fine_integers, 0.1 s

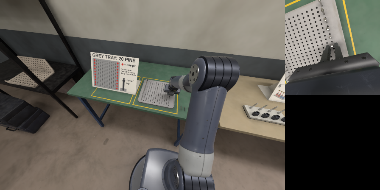R 597 83 38, 37 0 -93, 1 -100 0, 16. Base. Camera 16 173 665, 62 16 -77, 25 -97 0
59689,8284,3834,30843,138,5957,1634,0,0,0

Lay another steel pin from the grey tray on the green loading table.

59699,8220,3656,30841,142,5957,1634,4,-22,3
